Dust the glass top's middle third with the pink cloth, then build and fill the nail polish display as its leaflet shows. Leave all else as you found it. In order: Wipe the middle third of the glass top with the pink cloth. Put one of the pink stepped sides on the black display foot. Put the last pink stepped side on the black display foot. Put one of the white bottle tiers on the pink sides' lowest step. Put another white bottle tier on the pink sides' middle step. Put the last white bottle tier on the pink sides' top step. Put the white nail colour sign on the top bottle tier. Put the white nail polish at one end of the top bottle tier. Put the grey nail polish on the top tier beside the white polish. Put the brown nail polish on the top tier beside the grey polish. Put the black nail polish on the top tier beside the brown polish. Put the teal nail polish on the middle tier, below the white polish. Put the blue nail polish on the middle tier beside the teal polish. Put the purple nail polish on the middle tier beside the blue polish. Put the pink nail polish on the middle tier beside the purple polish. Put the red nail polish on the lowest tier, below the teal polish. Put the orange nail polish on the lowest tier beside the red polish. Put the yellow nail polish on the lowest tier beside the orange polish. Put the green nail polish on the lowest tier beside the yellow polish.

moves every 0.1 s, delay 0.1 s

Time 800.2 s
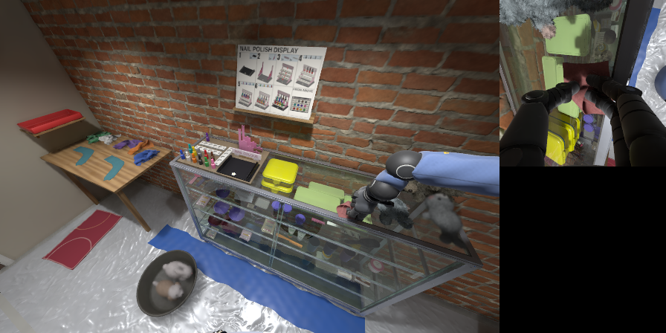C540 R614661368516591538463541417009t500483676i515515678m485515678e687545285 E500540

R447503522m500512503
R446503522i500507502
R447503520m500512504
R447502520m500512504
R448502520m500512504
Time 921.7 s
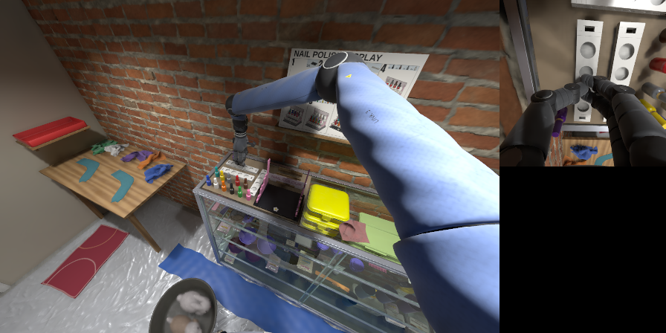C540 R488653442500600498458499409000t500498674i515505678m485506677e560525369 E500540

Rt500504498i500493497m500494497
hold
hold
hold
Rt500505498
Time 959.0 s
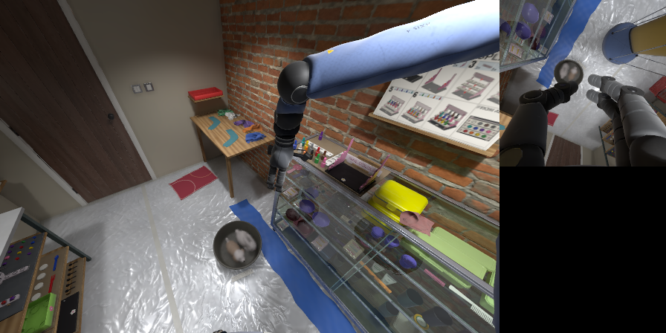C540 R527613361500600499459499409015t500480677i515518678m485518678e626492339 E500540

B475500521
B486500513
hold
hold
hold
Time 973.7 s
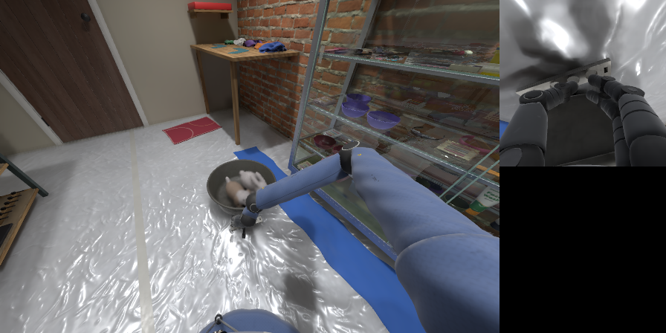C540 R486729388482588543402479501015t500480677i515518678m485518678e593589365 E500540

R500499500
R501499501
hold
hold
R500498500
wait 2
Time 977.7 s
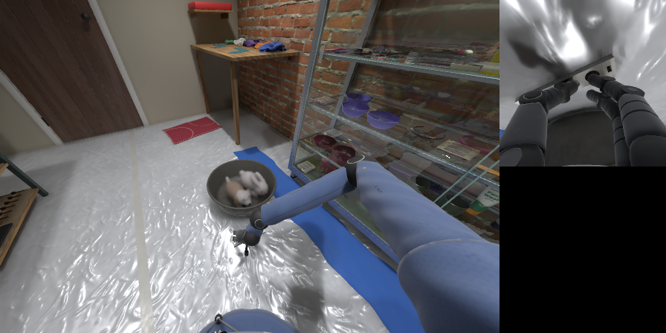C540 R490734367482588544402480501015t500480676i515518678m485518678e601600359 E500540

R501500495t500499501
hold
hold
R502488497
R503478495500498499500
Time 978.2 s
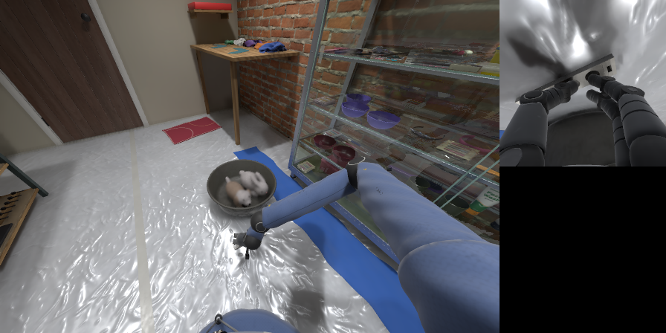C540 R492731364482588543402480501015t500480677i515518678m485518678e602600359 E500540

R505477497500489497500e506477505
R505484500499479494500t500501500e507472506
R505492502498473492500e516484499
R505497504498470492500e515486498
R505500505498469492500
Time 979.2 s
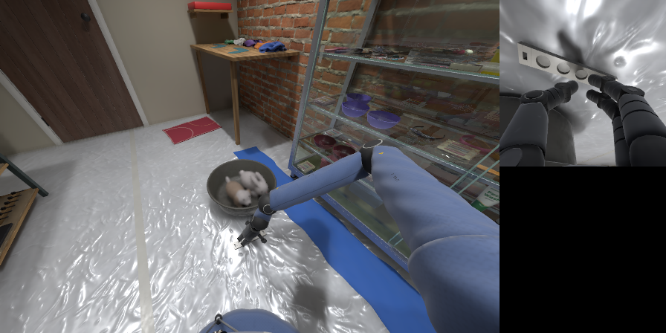C540 R496727366476596518438499421015t500481677i515518678m485518678e606582362 E500540

R503500504497470491500e489496505
R503500504497470491500
R503499505498470492500
R503500505498469491500e476492509
R503500505498469491500e477498507
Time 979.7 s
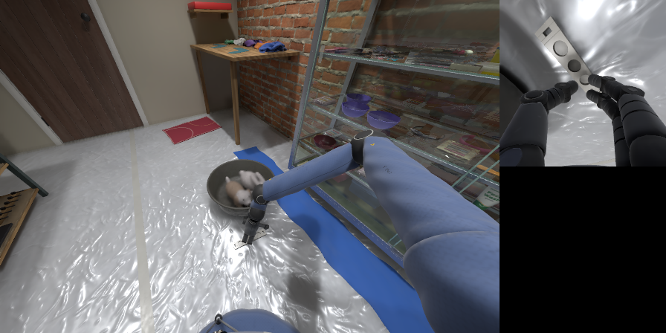C540 R498727368486599503490502401015t500481677i515518678m485518678e598577366 E500540

R502500503498470491500e475499507
R502500504498471491500e475502506
R502500503498474492500e477503505
R502500502498479494500
R501500502499485495500
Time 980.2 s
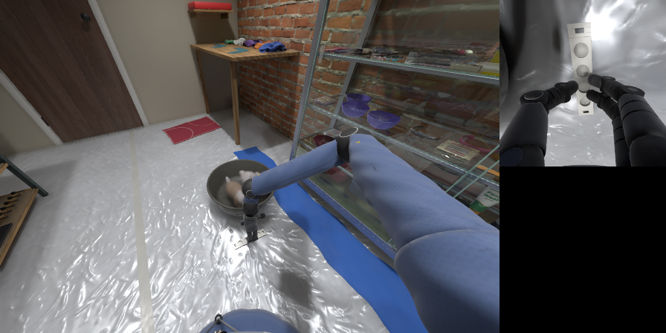C540 R499728369500600495540496409015t500481677i515518678m485518678e586577369 E500540

R500499501500492497500
hold
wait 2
Rt500496501i500503501m500504501
Rt500479505i500521505m500521505
Rt500457506i500541505m500547506
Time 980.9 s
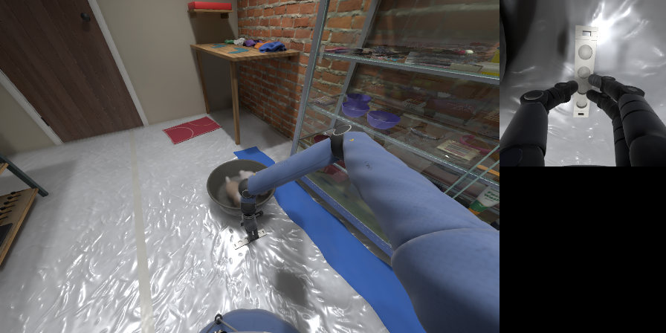C540 R499728369502600496544495410018t500479678i515520679m485520679e583576370 E500540

Rt500441501i500560501m500554502
Rt500450496i500549496m500552495
Rt500468493i500534494m500533493
Rt500485495i500516495
Rt500493497
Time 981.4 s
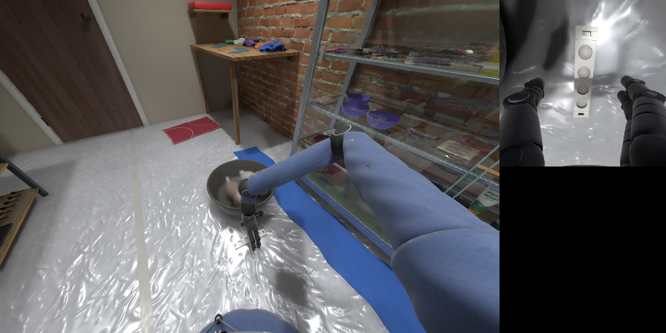C540 R499728369502600496544495410152t500411678i515587679m485588679e583576370 E500540

hold
Rt500507500i500493500m500492500
Rt500512500i500488500m500488500
Rt500512500i500489500m500489500
Rt500509499i500490499m500490499
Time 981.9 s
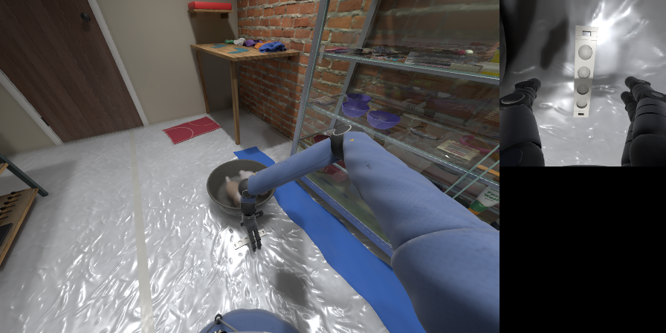C540 R499728369502600496544495410140t500418677i515580679m485580679e583576370 E500540

Rt500507499i500490499m500489499
Rt500506500i500489500m500489500
R500499500t500506500i500488500m500488500
Rt500507500i500488500m500487500
Rt500508500i500488500m500488500
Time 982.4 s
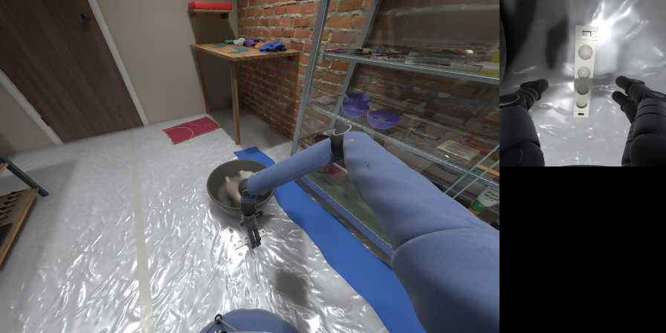C540 R499728369502600496544495410113t500428677i515564678m485564678e583576370 E500540

Rt500508500i500488500m500488500
Rt500509500i500488500m500488498
Rt500509500i500488495m500488494
Rt500509500i500488490m500488489
Rt500509500i500488484m500494492
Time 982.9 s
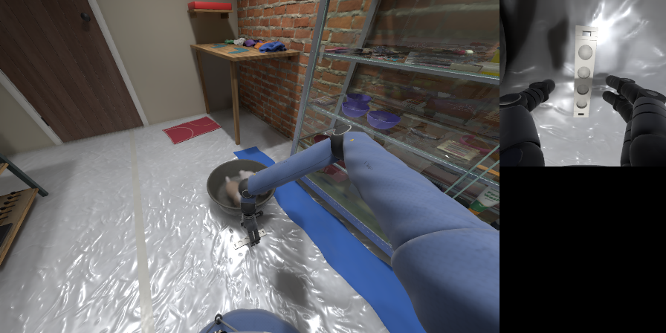C540 R499728369502600496544495410081t500441677i515545676m485544674e583576370 E500540

Rt500510500i500496493m500496493
Rt500512493i500497493m500496493
Rt500512488
Rt500511486i500500499m500499499
Rt500509497i500496498m500496498
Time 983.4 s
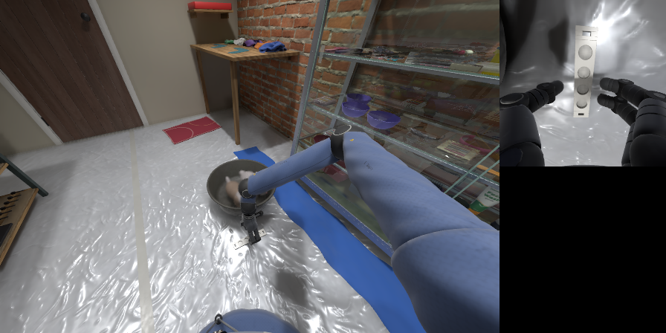C540 R499728369502600496544495410054t500459668i515536662m485535662e583576370 E500540

Rt500498502i500500499m500500499
Rt500500499
Rt500502496i500499499m500499499
Rt500508496i500494498m500495498
Rt500500496i500501500m500501500
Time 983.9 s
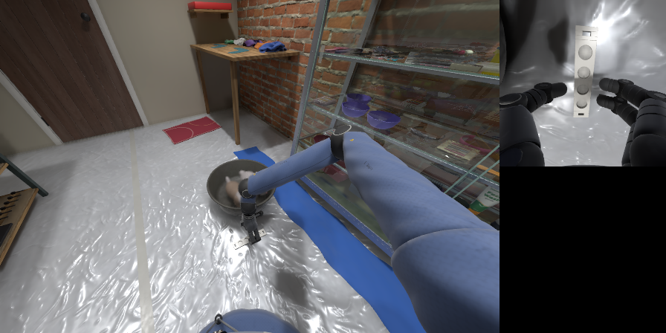C540 R499728369502600496544495410045t500465663i515533661m485533661e583576370 E500540

Ri500502501
hold
hold
R500500500
R500503500
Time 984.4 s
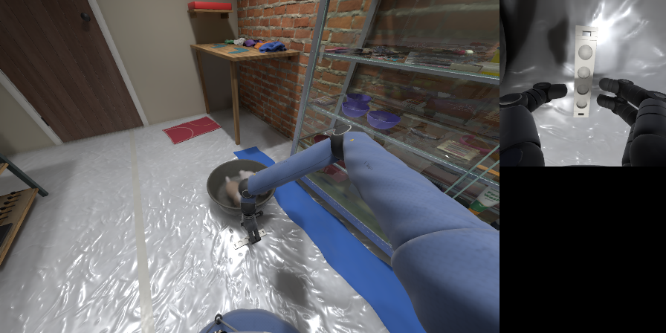C540 R499728369502600496544495410049t500463660i515535661m485535661e583576370 E500540

R500505499501500500500
R500505499
R500505499501500500500
R500505500
R501505499501500501500
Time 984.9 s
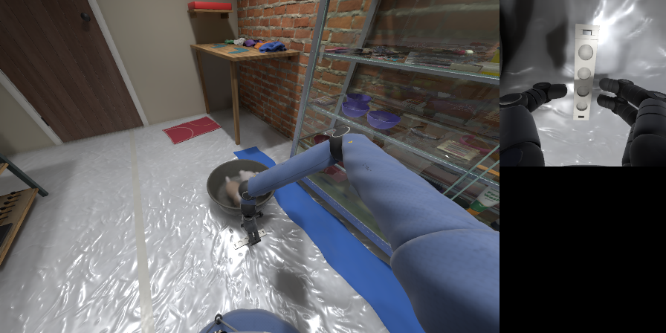C540 R499731369502600497544496410049t500463660i515535661m485535661e583578369 E500540

R501504499
R500504499501500500500
R499504500501500500500
R500505500
R500505500501500500500
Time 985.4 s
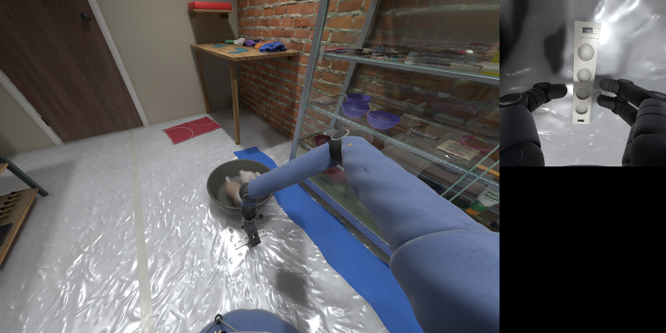C540 R499734369501600498544497410049t500463660i515535661m485535661e583581369 E500540

R500505499
R500505499501499501500
R500505499502500501500
R500505499
R500504499
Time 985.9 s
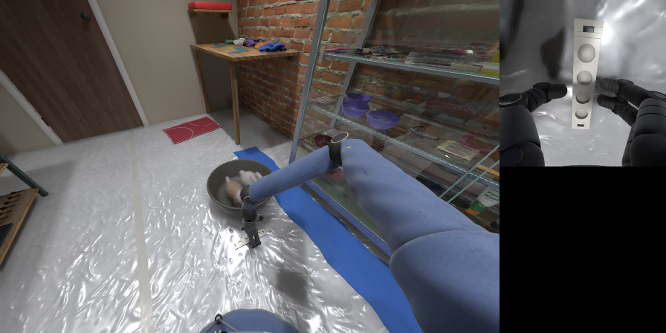C540 R499737369500600500544500410049t500463660i515535661m485535661e583583368 E500540

R500504500
R500504501
R500505501e505513496
R500505500e506516495
R500505499e506516495
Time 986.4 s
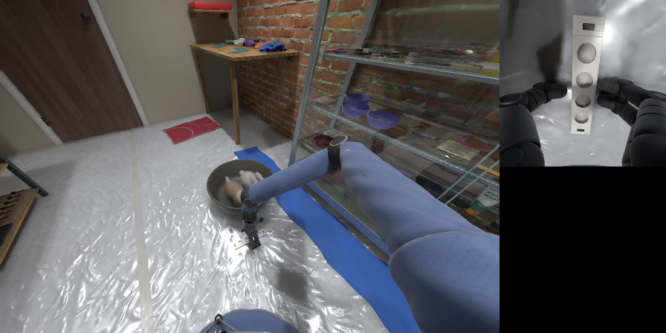C540 R500740369500600500544500410049t500463660i515535661m485535661e585588367 E500540

R500499500e499501500
Rm500500501e497498501
hold
hold
hold
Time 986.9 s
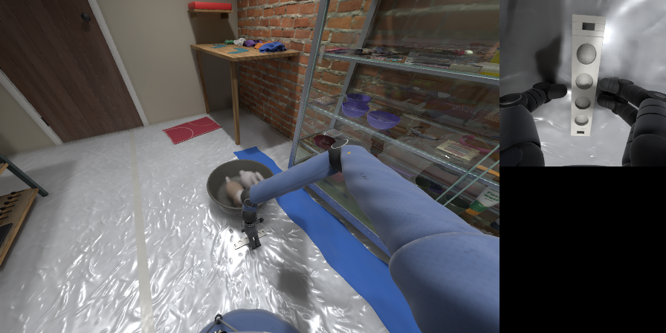C540 R500741369500600500544500410049t500463660i515535661m485535661e585588367 E500540

hold
Ri500500499m500499499
R499500500499499500500t500505499i500495499m500495499
R499500500498499499500
hold
Rt500503500i500495500m500495500
Rt500506500i500495500m500495500
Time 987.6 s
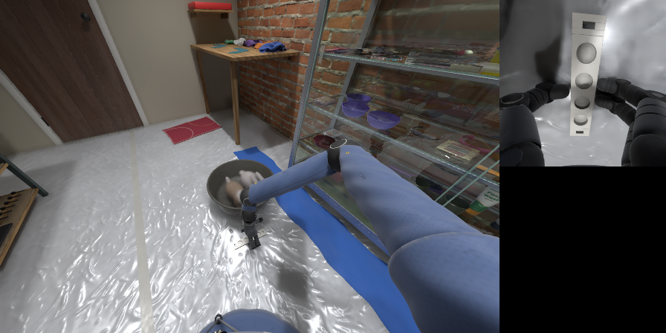C540 R499741369501600498545498411039t500468659i515529660m485529660e584588367 E500540

Ri500495500m500495500
R500500500t500501499i500499499m500499499
Rt500502498i500498498m500498498
Rt500503498i500496498m500497498
R500500500
Rt500504499m500496499
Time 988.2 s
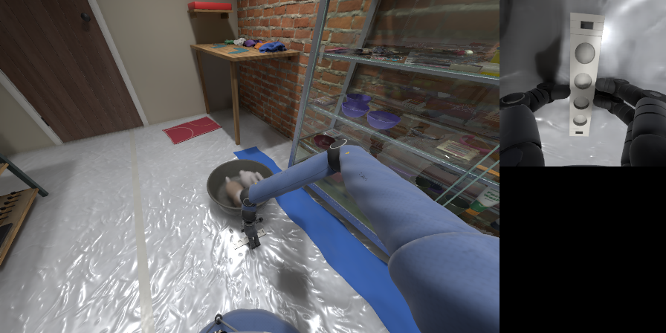C540 R499741369501600498545498411036t500469658i515528660m485528660e584588367 E500540

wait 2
R500496500
R500493500
R500490500
R500491500
R500493500
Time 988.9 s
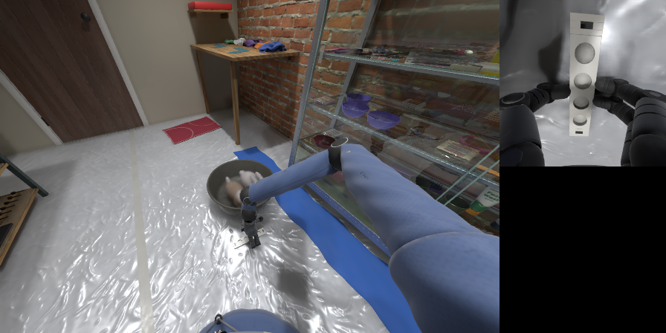C540 R499738369501600498545498411036t500469658i515528660m485528660e584586367 E500540

hold
hold
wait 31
R500493499
R500486499
R501477499
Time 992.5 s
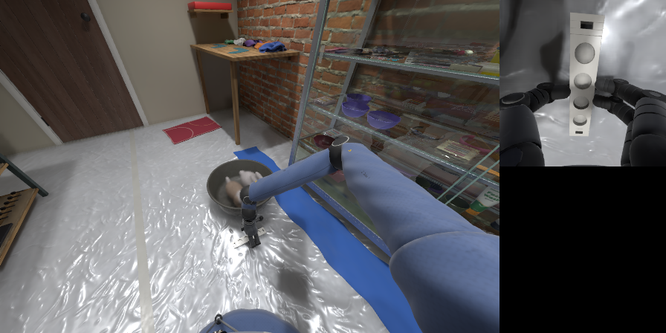C540 R499736369501600498545498411036t500469658i515528660m485528660e585584368 E500540

R501471498
R501463497
R502458496e507471503
R502454497
R502453497499501499500
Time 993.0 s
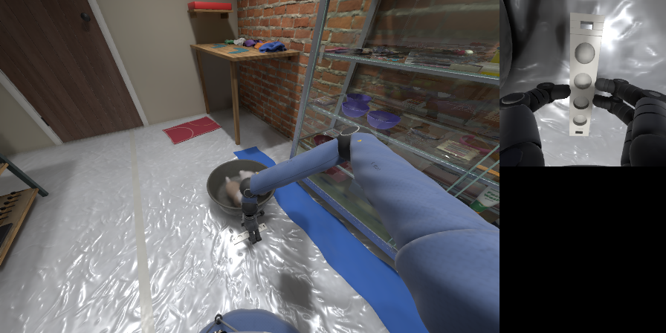C540 R500719367501600499545498411036t500469658i515528660m485528660e590571369 E500540

R503454496
R503453497499501500500
R504453497499503500500
R505454497499505499500e511469498
R507454497500507499500
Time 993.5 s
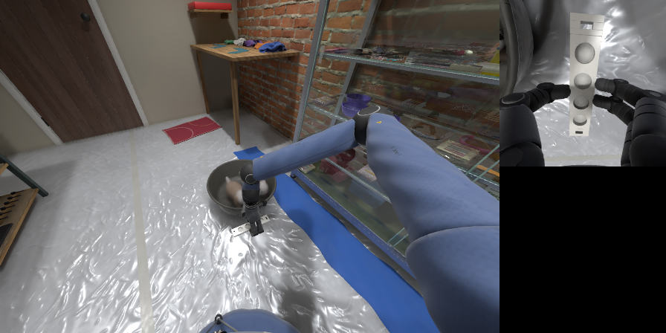C540 R502693365501600498541498409036t500469658i515528660m485528660e596555368 E500540

R508453497500508499500
R509455497499510500500e517472493
R511455497499512500500
R511458498499512499500
R512460498499513499500
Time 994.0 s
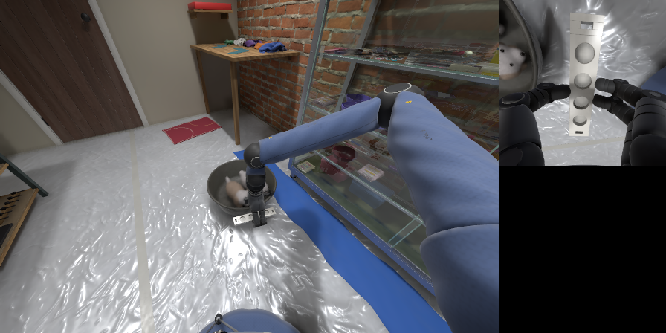C540 R508669364501600498523498403036t500469659i515528660m485528660e605540364 E500540

R511461498500513499500
R512461497500513499500e519475489
R511462497499513500500e514471488
R512462498499514500500e512458485
R512461498500513499500e512459485
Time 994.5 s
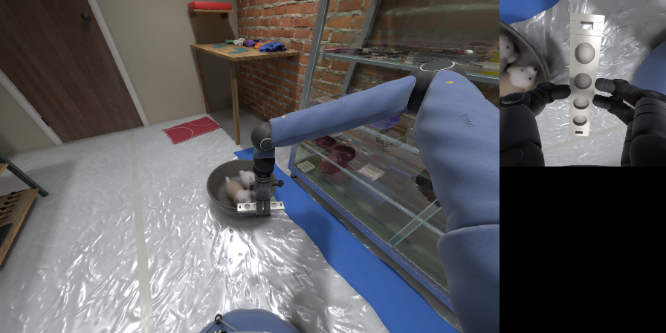C540 R514651362500600498501498400036t500469659i515528660m485528660e614523358 E500540

R511461498500513499500e515470485
R512462498499513500500e518478484
R512462498499513500500e517477483
R511462497500513499500e512465481
R511464497500513499500e509464480
